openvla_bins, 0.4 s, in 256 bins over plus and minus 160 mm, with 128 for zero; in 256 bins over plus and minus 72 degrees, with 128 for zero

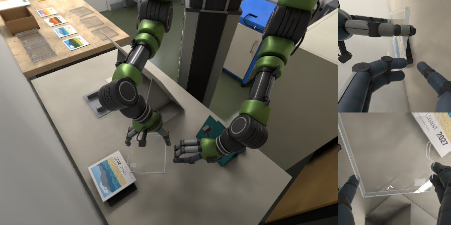R -72 101 622, -7 63 77, -100 -6 -4, 121, tips 0 -69 146, 12 68 147, -12 69 147. L 16 134 575, -96 17 21, 27 64 72, 21, tips 0 47 146, 12 9 131, -12 9 132. Base. Camera 654, 5 -62 -78

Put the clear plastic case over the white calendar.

128 128 128 128 128 128 214 128 128 128 128 128 128 128 128 128 102 127 130 130 128 128 42 128 128 128 128 128 128 128 128 128 128 128 128
